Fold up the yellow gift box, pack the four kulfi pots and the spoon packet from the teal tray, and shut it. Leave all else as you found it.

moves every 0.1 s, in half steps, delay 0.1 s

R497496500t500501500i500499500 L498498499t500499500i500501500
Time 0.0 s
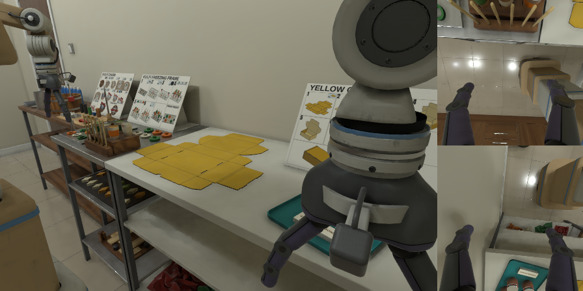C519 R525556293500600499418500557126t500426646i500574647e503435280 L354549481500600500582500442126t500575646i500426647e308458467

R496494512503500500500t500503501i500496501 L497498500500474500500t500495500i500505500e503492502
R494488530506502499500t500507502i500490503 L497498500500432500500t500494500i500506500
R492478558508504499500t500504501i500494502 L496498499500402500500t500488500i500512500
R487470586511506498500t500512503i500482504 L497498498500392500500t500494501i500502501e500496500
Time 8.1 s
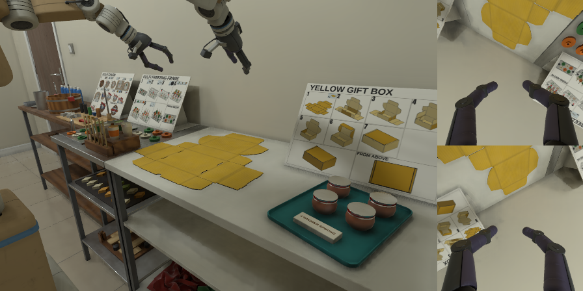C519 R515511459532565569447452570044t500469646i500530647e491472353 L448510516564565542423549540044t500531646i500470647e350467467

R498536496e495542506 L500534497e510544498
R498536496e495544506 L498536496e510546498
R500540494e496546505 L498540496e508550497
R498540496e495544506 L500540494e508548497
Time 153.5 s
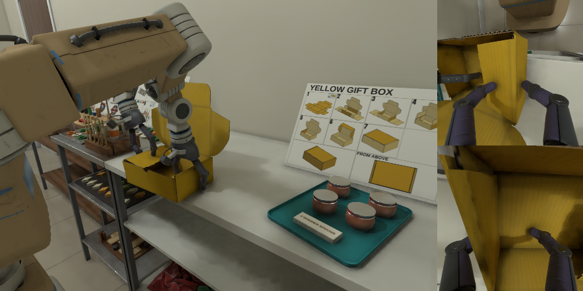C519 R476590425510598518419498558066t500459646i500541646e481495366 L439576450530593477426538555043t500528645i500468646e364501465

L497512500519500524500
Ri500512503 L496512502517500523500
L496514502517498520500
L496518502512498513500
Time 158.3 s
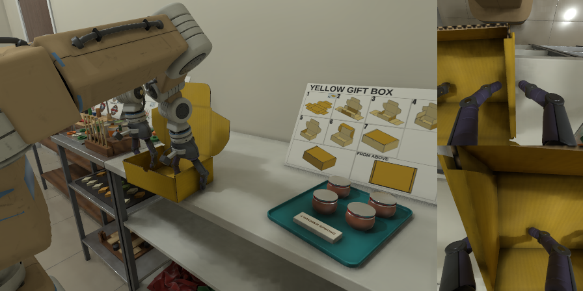C519 R476590425510598518419498558065t500459646i500540646e481495366 L438583451508599508420502560029t500523646i500477646e382497452

L500424497e497440479
L501418498t500496500i500504500e493438478
L498440499t500493498i500510497
Ri500509502 L497470500t500497500i500503500
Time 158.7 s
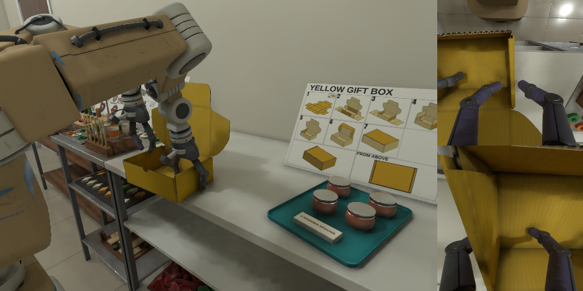C519 R476590425510598518419498558065t500459646i500541646e481495366 L438568451508599512420499559025t500521646i500479646e381485448

L497492500t500493498i500510497
Lt500501501i500498502
hold
Lt500498501i500501502
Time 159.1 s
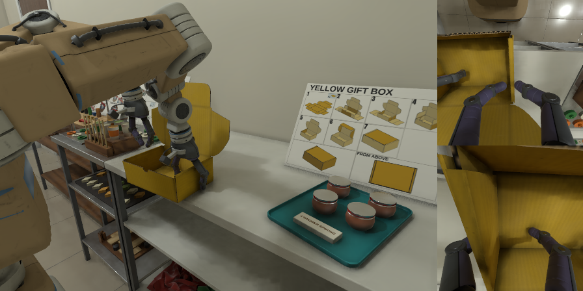C519 R476590425510598518419498558065t500459646i500541646e481495366 L438566451508599512420499559015t500517645i500485646e381482448

Ri500508503 L498498499i500504500
Lt500495500i500506500
L500496500t500498499i500504498
Lt500491497i500514495
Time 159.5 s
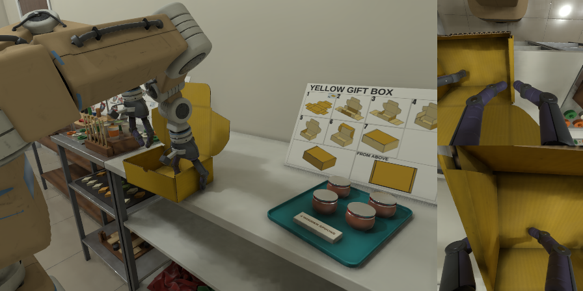C519 R476590426510598518419498558064t500459646i500540646e481495366 L438566451508599511420499559009t500513646i500488647e381482447

Lt500498499i500504498
Lt500494498i500509497
Lt500503502i500494503
Lt500500502i500499503
L497502500t500498501i500500502
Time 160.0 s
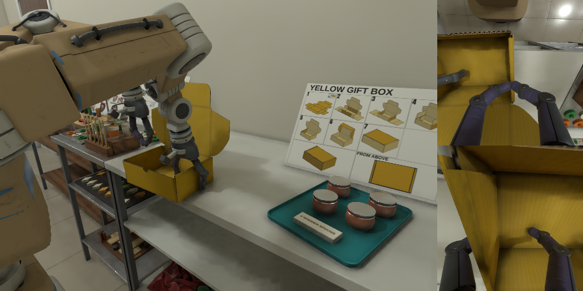C519 R476590426510598518419498558064t500459646i500540646e481495366 L438566451508599511420499559000t500509645i500494644e381482447

L497506500t500496500i500504500
L498516499i500501500
L498524499t500493497i500511495
L498526499t500483491i500526485
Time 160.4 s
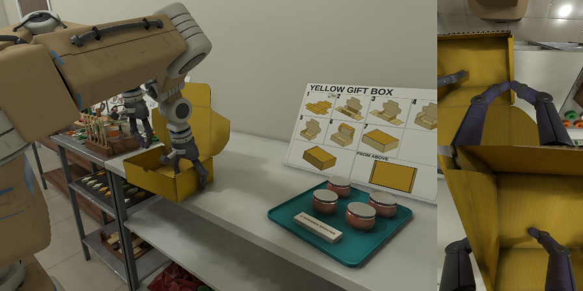C519 R476590426510598518419498558064t500459646i500540646e481495366 L438568451508599511420499559000t500508646i500493647e381483448

L498522499t500474484i500538473
L498512499t500472482i500540469
Lt500473482i500540468
hold
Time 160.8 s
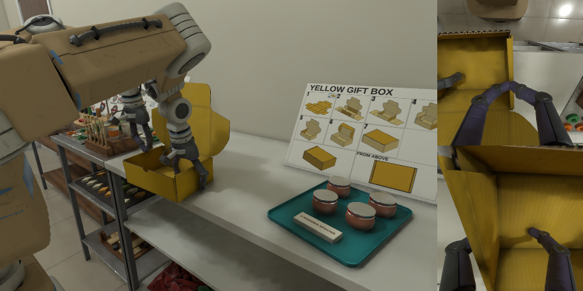C519 R476590426510598518419498559064t500459646i500540647e481495366 L438571451508599512419499559000t500505644i500495646e381485448

Lt500474483
Ri500509502
hold
L500492497
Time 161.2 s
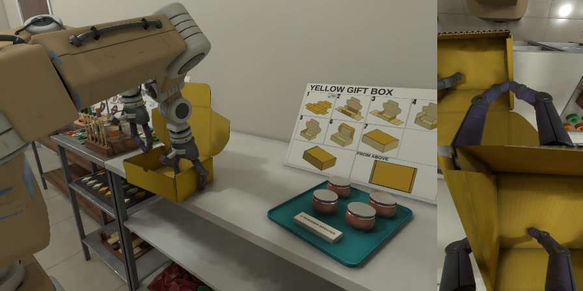C519 R476590426510598518419498559064t500459646i500540646e481495366 L438571451507599512419499559000t500505644i500495646e382485448

L502476501
L517472526
L533486547i500540469
L528506541
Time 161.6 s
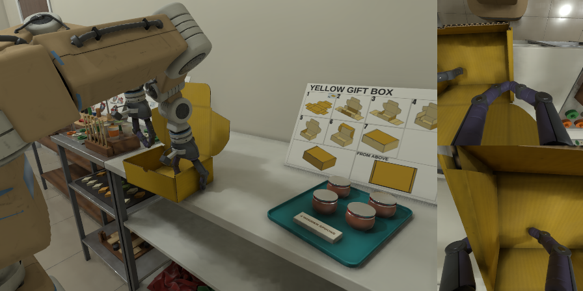C519 R476590426510598518419498558065t500459646i500541646e481495366 L440568454507599511420499559000t500505644i500495646e382484447

L514518520
L503522503
Ri500508503 L501520498
L498514499501500498500i500539470
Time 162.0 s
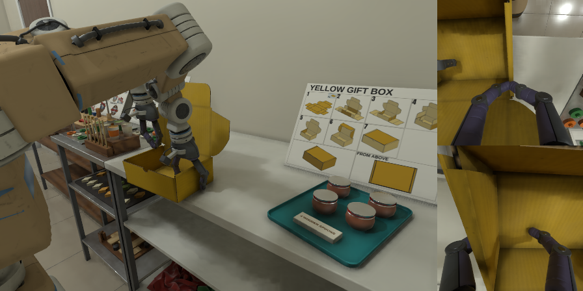C519 R476590425510598518419498558065t500459646i500541646e481495366 L444571459507599511420499559000t500505644i500495646e386488445

Li500540469
hold
hold
L500492497
L495474493
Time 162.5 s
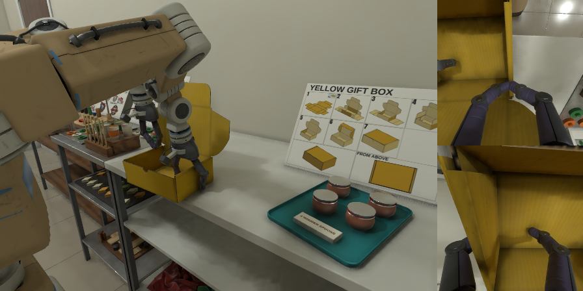C519 R476590425510598518419498559065t500459646i500540646e481495366 L444571459508599512420499559000t500504644i500495646e386488446

L479472469e478470507
L458484442
L447494430
L449500434e475478510
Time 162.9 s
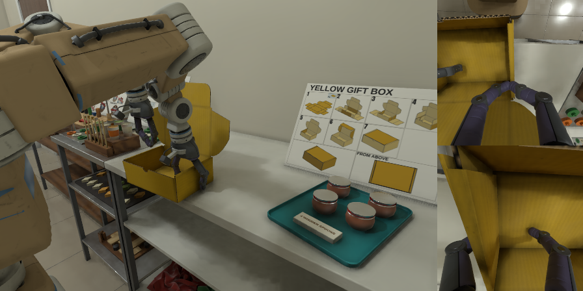C519 R476590426510598518419497558065t500459646i500540646e481495366 L440568453508599512420499560000t500505644i500495646e382483447

L466512457e487484502
L483520480
L495524493
L497522497
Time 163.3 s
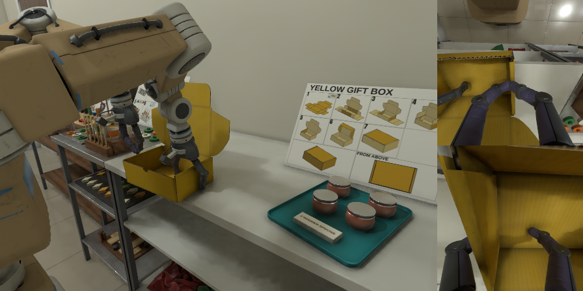C519 R476590426510598518419498559064t500459646i500540647e481495366 L433570443508599512420499559000t500505644i500495646e378481449

L498516499
L498516499
Li500541468
hold
L500514500t500476485i500540469
L501502508493496499500t500482490i500532478
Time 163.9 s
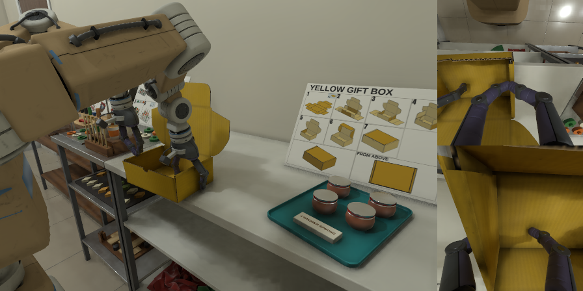C519 R476590426510598518419498559064t500459646i500540647e481495366 L433571443508599512419499559000t500503643i500494646e379482449

L503486524487490497500t500498499i500510494
L505456546478484494500t500510502i500493500
L505432555474480493500t500509502i500492501
Ri500508502 L501432551470476492500t500510501i500489501
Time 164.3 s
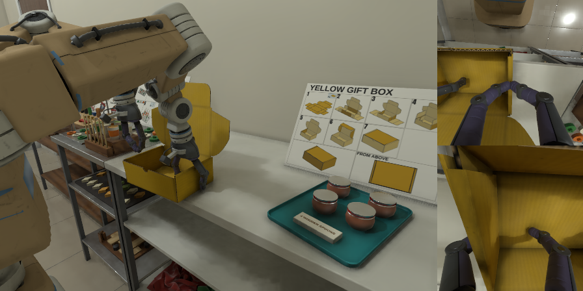C519 R476590426510598518419497558065t500459646i500541647e481495366 L433567448509600504416505554000t500508644i500494645e375482452

L498446538470476492500t500506501
L495458530470478492500t500505500i500494500
L495462527468476494500t500504500i500495500
L493466526468476494500
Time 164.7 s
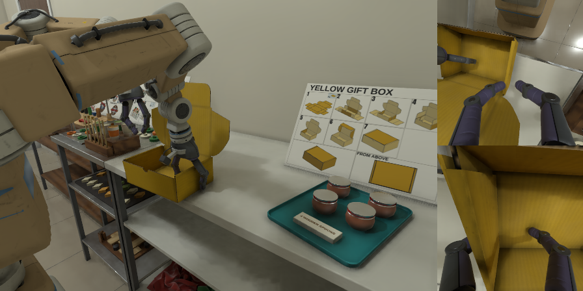C519 R476590426510598518419498558065t500459646i500540646e481495366 L434556456516598484409520536018t500518646i500483646e368480456

L493466526468476494500t500504500i500496500
L493466523470476492500
L494466522470476492500t500504500i500496500
L494466522468476494500t500502500
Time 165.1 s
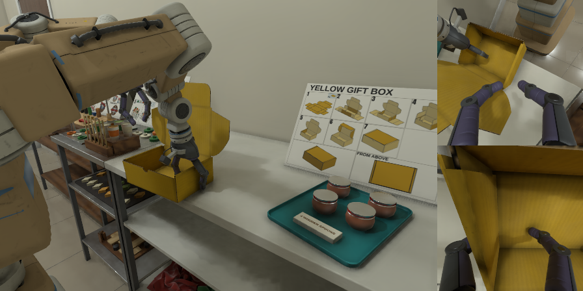C519 R476590426510598518419498558064t500459646i500540646e481495366 L432548462525591466406531514027t500522646i500479646e365482459

L494468522468476494500t500503500i500496500
L493468520470476492500
L493470520470476492500t500503500i500497500
L494468519468478494500
